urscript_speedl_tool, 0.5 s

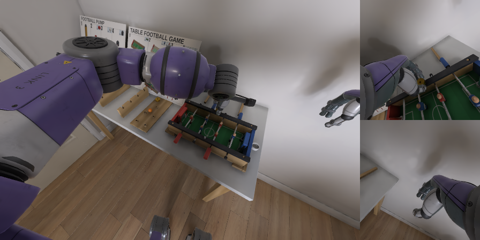R 488 305 249, 0 100 0, 50 0 87, 34, tips 15 22 124, 23 72 126, 6 72 126, -10 40 66. L 166 373 349, -1 100 1, -44 0 -90, 16, tips 17 -32 124, 23 -63 124, 5 -63 124, -10 -40 61. Base. Head 14 52. Camera 1235, 0 78 62, 100 0 0

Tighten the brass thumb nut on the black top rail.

speedl(in_tool([0.000, 0.000, 0.000, 0.00, 0.00, 0.00]), a=5) # right
rq_move(164) # right
set_thumb([0.000, 0.000, 0.000]) # right
set_index([0.000, 0.000, 0.000]) # right
set_middle([0.000, 0.000, 0.000]) # right
set_ring([0.000, 0.000, 0.000]) # right
speedl(in_tool([0.000, 0.000, 0.000, 0.00, 0.00, 1.49]), a=5) # left
rq_move(249) # left
set_thumb([-0.004, 0.047, 0.024]) # left
set_index([0.004, -0.024, 0.010]) # left
set_middle([0.002, -0.025, 0.013]) # left
set_ring([0.000, 0.000, -0.005]) # left
set_base([0.000, 0.000, 0.000])
set_head([0.00, 0.00])
